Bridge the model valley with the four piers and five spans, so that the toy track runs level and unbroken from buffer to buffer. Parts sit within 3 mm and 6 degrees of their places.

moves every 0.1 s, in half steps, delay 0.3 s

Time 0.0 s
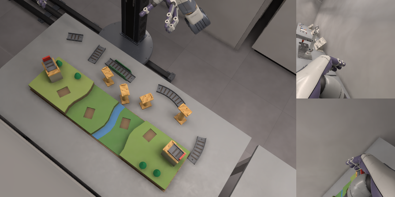C565 R417728471552504415416522450096t515488623i521606624m504606625r487607622l472604602e368761580 L523688410443532424427524564096t515512623i521394624m504394625r487393622l472396602e581747461

hold
R500494500 L500494500
R500480500e500482500 L500480500e500480500
R500464500e500462500 L500464500e500464500
R500452500e500452500 L500452500e500452500
R500452502e500454498 L500452502e500452500
R500456500e500456502 L500456500e500458502
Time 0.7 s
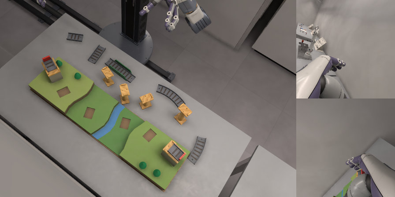C565 R417724471552503415416522450096t515488623i521606624m504606625r487607622l472604602e368758579 L523684410443532424427524564096t515512623i521394624m504394625r487393622l472396602e581743461

R500472500e502468504 L500474500e498474504
L500490500
hold
hold
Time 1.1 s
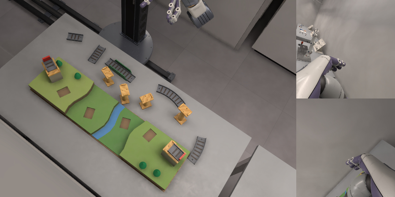C565 R417716471552503415416521450096t515488623i521606624m504606625r487607622l472604602e368751579 L523676410443532424427524564096t515512623i521394624m504394625r487393622l472396602e581736461

hold
hold
hold
B500508495
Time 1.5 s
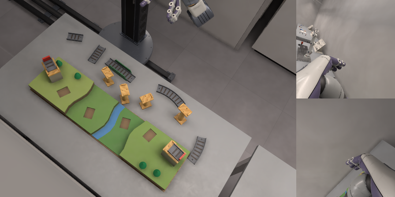C565 R417715471552504415416522450096t515488623i521606624m504606625r487607622l472604602e368749580 L523676410443532424427524564096t515512623i521394624m504394625r487393622l472396602e581734461

B500522487
B500537478
B499549471
B498555467
B497554467
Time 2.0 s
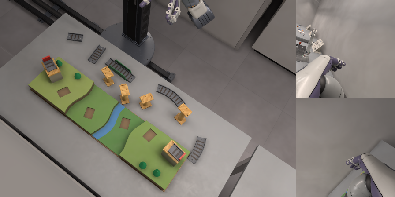C565 R419715470550503413415522452096t515488623i521606624m504606625r487607622l472604602e372749580 L522675407441532425429524566096t515512623i521394624m504394625r487393622l472396602e582734457

B496545473
B496533480
B498517489
hold
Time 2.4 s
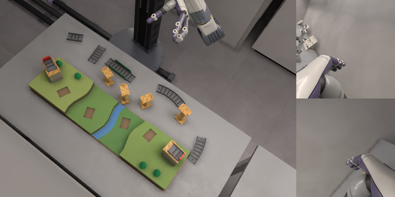C565 R430715463542504409411521460096t515488623i521606624m504606625r487607622l472604602e391749578 L528676390434532432435523573096t515512623i521394624m504394625r487393622l472396602e590734437

hold
hold
R500500500
hold
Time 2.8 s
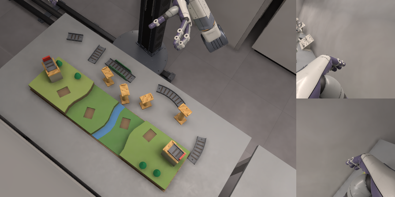C565 R433715462539504408410521463096t515488623i521606624m504606625r487607622l472604602e400749577 L528676386432532434438523575096t515512623i521394624m504394625r487393622l472396602e593734428

hold
hold
hold
hold
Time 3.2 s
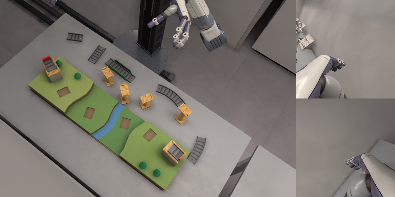C565 R433715462539504408410521463096t515488623i521606624m504606625r487607622l472604602e400749577 L528676386432532433437523574096t515512623i521394624m504394625r487393622l472396602e593734428

hold
hold
hold
Li501500500r500511501l500502501
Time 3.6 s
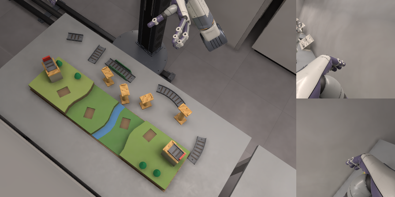C565 R432715462539503408410522463096t515488623i521606624m504606625r487607622l472604602e400749577 L528676386432532433438524574096t515512623i521394624m504394625r487393622l472396602e593734428

Li502500500m501500500r500542494l502524507
Lm502500500r502564467l506554496
Li502500500r503552448l507562468
Lr502525456l504539454
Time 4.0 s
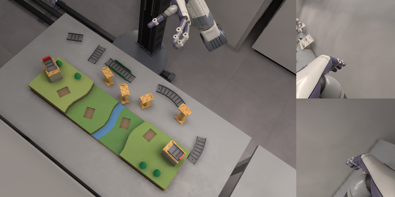C565 R432715462539504408410522463096t515488623i521606624m504606625r487607622l472604602e400749577 L528676386432532433438524574096t515512623i522395624m504394625r487400622l472397603e593734428

Ll502512462
Lr500500495
Lt500499500i500501500m500501500r500499495l501499494
L503510497503498495500t500488501i500508501m500512500l500500498
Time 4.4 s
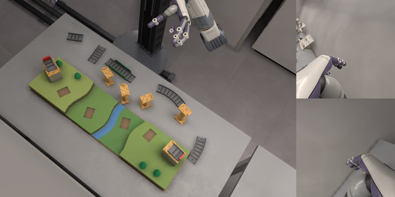C565 R433715462539504408410522463096t515488623i521606624m504606625r487607622l472604602e400749577 L528676386432532433438523574096t515512623i524395624m506394625r490460573l478462570e593734428

L511526493506496490500
L520550489510494483500t500493501i500507501m500510500
L527572485516492473500t500497500i500505500
L530584482519488468500t500495500i500503500r500500499
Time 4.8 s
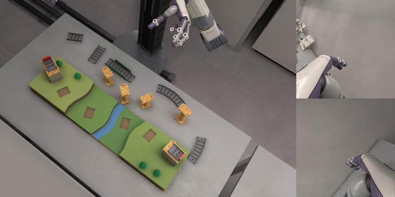C565 R432715462539504408410522463096t515488623i521606624m504606625r487607622l472604602e400749577 L528677386434534433437524574091t515506624i524400625m506400625r490460567l479461560e593734428

L534590479521488468500t500488501i500504501m500504500r500500497l501500498e522528538
L534592479519488470500t499500500i500501500m501500500r500500499l501500500e525528541
L536596478519488470500t500503500e524528544
L536600478521488470500m500498500r500500501l500500501e522528544
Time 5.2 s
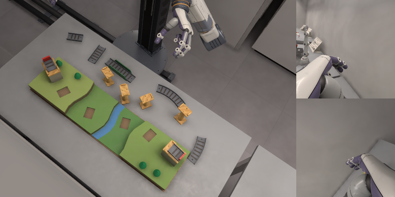C565 R432715462539504408410522463096t515488623i521606624m504606625r487607622l472604602e400749577 L534692383446552434437527573077t515498624i524406625m506407625r490460566l478461560e594741433

L537600476520490474500r500500501e520524546
L537600476521490478500e520524546
L538602478520492480500e518522547
L538600478521492484500e515520544
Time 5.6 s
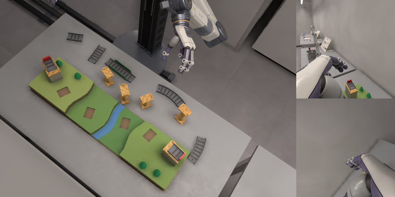C565 R432715462539504408410521463096t515488623i521606624m504606625r487607622l472604602e400749577 L543715378465572440438530572077t515499625i524407626m506407625r490460566l479461559e600748444

L539602476521494486500e513520544
L539600476520494491500e510518541
L539602476519496495500e508518539
L539600476520496497500e506516533
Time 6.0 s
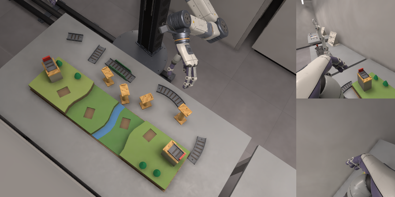C565 R432715462539504408410522463096t515488623i521606624m504606625r487607622l472604602e400749577 L550734374476582448437527573078t515499625i524407626m506407625r490460566l479461559e602751452

L539600476521496501500e503514528
L540600477521496503500e500512525
L540602477521498503500e499512521
L534592481517498504500e498510515
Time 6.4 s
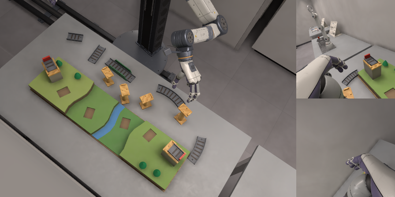C565 R432715462539504408410522463096t515488623i521606624m504606625r487607622l472604602e400749577 L559755369481590460436519575078t515499625i524407626m506407625r490460566l479461559e604755459

L527576485513498503500
L516550492
L505524497
L500506500500500500500
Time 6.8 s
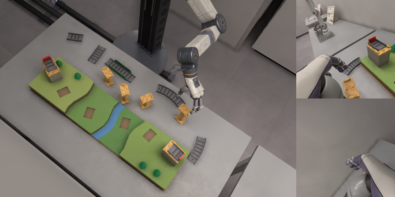C565 R433715462539504408410522463096t515488623i521606624m504606625r487607622l472604602e400749577 L566774365479594473434507575078t515499625i524407626m506407625r490460566l479461560e604757464

hold
hold
L501516498t500499500m500501500
L501530498502500500500t500493500i500503500m500504500r500500499l500500499
L500536500t500499500i500499500m500501500r501500500l501500500
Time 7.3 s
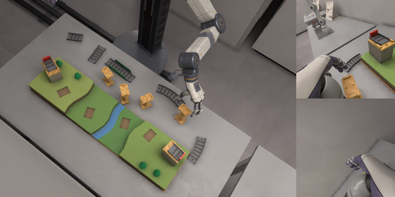C565 R432715462539504408410522463096t515488623i521606624m504606625r487607622l472604602e400749577 L567779365478594475434505575078t515499625i524407626m506407625r490460566l479461559e604758465

L500528500t500492500i500504500m500504499r500500499l500500499
L500518500t500502500i500501500m500499500r500500501l500500501
Li500501500
L500500500
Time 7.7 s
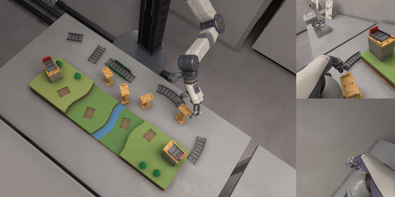C565 R432715462539504408410522463096t515488623i521606624m504606625r487607622l472604602e400749577 L567785365479595476434505575073t515496625i524408626m506409625r490460566l479461559e602760466

hold
hold
Lt500489500i500511500m500512500r500500499
hold
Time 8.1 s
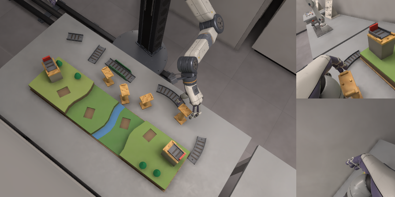C565 R432715462539504408410522463096t515488623i521606624m504606625r487607622l472604602e400749577 L567786365479595476434505575073t515497625i524409626m506408625r490460567l478461560e602760466

Lt500490500i500511500m500511500
Lt500499500i500499500m500500499l501500499
Lt500492499i499501499m500502499r500500498l501500498
Lt501485499i499504500m500505499r500500497l501500497
L494490500498502499500t501484498i499507499m500507499r500500497
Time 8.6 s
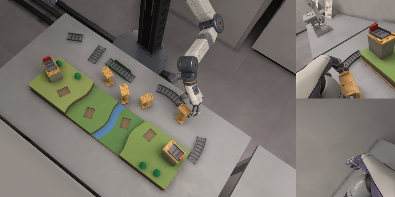C565 R432715462539504408410522463096t515488623i521606624m504606625r487607622l472604602e400749577 L567786365479595476434505575058t515490625i524417626m506417625r490460566l479461560e602760466

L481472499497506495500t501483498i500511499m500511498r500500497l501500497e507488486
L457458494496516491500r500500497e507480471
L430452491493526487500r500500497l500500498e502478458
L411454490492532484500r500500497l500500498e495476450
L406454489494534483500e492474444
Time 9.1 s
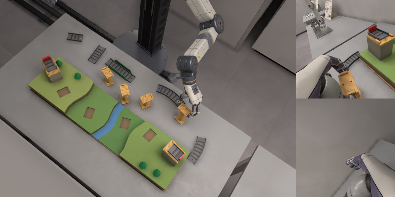C565 R433715462539504408410522463096t515488623i521606624m504606625r487607622l472604602e400749577 L566784364480595475436506576055t515487625i523417625m506417625r490460563l479461557e603759465

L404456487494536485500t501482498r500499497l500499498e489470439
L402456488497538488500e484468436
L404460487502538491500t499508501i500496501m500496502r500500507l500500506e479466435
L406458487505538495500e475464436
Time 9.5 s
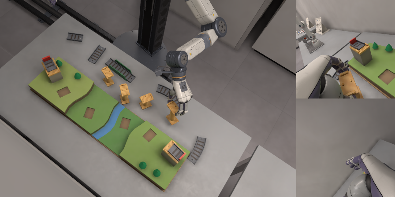C565 R432715462539504408410522463096t515488623i521606624m504606625r487607622l472604602e400749577 L550775362485595474453516587055t515488625i524418625m506418625r490460559l479461554e602754456

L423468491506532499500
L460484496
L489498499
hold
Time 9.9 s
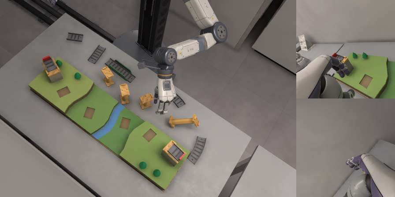C565 R433715462539504408410522463096t515488623i521606624m504606625r487607622l472604602e400749577 L530766360485596478479519596042t515480624i524423625m506423625r491460563l479461558e598747442

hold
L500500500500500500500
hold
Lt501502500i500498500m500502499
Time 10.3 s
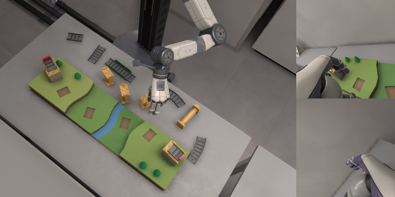C565 R433715462539504408410522463096t515488623i521606624m504606625r487607622l472604602e400749577 L525764360483597481486517598048t515484624i524422625m506421626r491460565l479461559e596746439

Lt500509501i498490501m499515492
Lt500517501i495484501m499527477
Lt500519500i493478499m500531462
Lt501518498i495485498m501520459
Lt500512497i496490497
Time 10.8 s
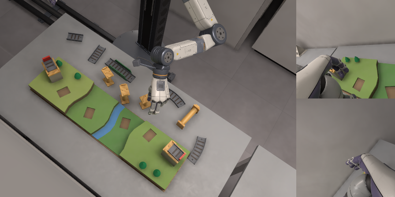C565 R433715462539504408410522463096t515488623i521606624m504606625r487607622l472604602e400749577 L525764360483597481487517598051t515489625i523415626m506431621r491460565l479461559e596746439

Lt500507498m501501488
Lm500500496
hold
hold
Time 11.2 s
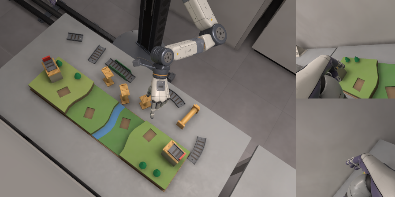C565 R432715462539504408410522463096t515488623i521606624m504606625r487607622l472604602e400749577 L525764360483597481487517598067t515510624i516399625m506457577r491460565l479461559e596746439

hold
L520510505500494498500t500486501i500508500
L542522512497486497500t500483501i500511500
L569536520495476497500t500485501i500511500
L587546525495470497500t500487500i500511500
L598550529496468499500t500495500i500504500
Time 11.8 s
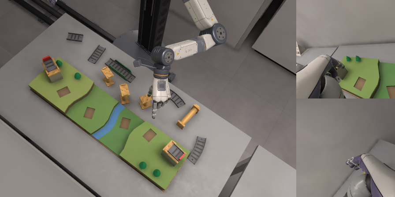C565 R432715462539504408410522463096t515488623i521606624m504606625r487607622l472604602e400749577 L529766361485597479483518597055t515501624i515406626m506456574r491460565l479461559e598747442

L602552528495468503500t500490500i500509500m500500498r500500499l500500499e531528581
L602550526496468507500t500497500i500505500m500500499r500500501l500501500e528526584
L602552526499468511500t500494500i500506500r499500500l501500500e519526584
L602550526502468516500t500501500i500501500m500500501r500500501l500500501e513524583
